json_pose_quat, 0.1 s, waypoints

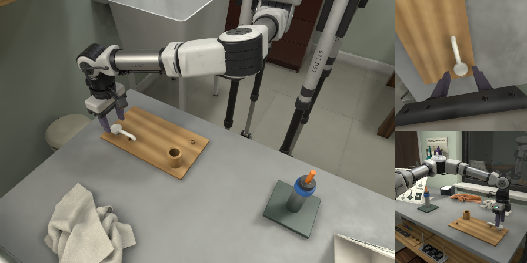R 730 -251 61, 0 0 -100, 99 11 0, 52. Base. Camera 1050 299 678, -54 -39 -75, -59 80 1
{"arm": {"position": [0.730, -0.251, 0.061], "rotation": [0.001, 0.669, 0.744, 0.001], "gripper": 0.052}, "base": [0.000, 0.000, 0.000]}

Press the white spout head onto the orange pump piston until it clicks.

{"arm": {"position": [0.730, -0.251, 0.060], "gripper": 0.047}}
